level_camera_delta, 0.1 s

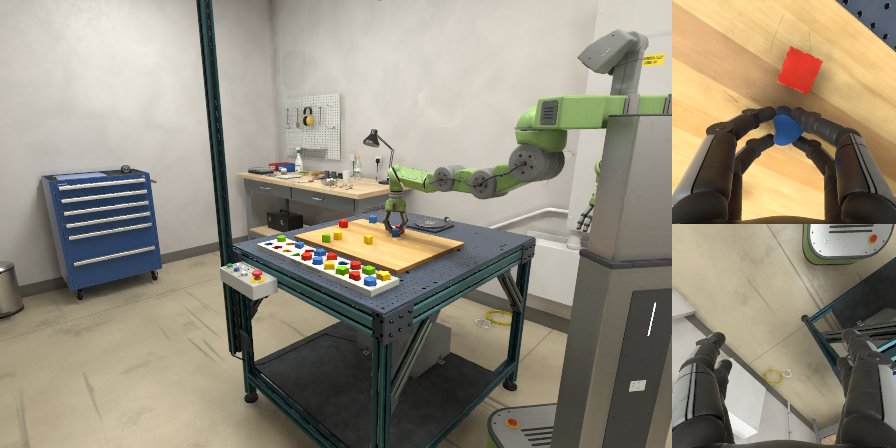R 1101 434 1553, 0 100 0, -99 0 -11, 126, tips 18 -74 147, 18 74 147, -18 74 147, -18 -74 147. L 264 468 1674, 1 100 5, 95 0 -30, 17, tips 18 16 146, 18 -17 146, -18 -17 147, -18 17 146. Base. Camera 523, 0 25 97, 100 1 0

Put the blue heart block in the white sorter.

R500500500500500500500 L500500500500500500484t500497499i500505498m500505498r500495498 B500500500
